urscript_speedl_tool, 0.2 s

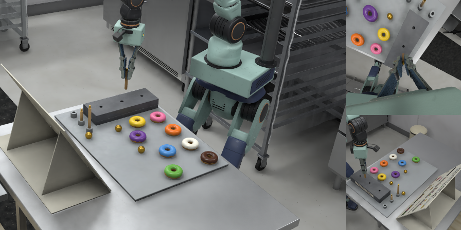R -73 943 1795, 0 100 0, -98 0 18, 8. Base. Camera 1098, 5 52 85, 100 -9 0

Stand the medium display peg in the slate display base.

speedl(in_tool([-0.089, -0.121, 0.002, 0.00, 0.00, 0.00]), a=5)
rq_move(255)
set_base([0.000, 0.000, 0.00])
